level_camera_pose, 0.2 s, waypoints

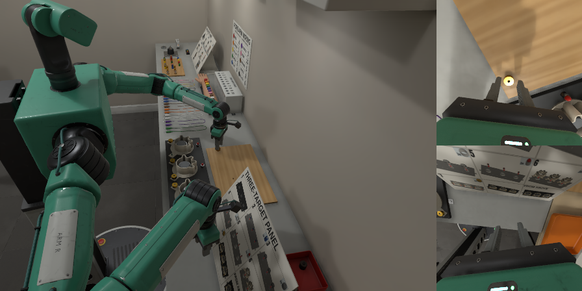R -22 702 419, 0 100 0, 48 0 -88, 36. L 33 866 1087, 0 100 0, -39 0 -92, 36. Base. Camera 900, 2 62 78, 100 -3 0
R495676355500600500548500412036 L508717522500600500461500408036 B500500500

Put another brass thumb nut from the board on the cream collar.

L508718522500600500461500408036
